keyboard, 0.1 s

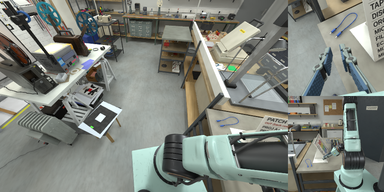R 514 577 158, 36 61 70, 89 0 -46, 22. Base. Camera 1588, 0 76 65, 100 0 0

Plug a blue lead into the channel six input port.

B 26 -8 0.0
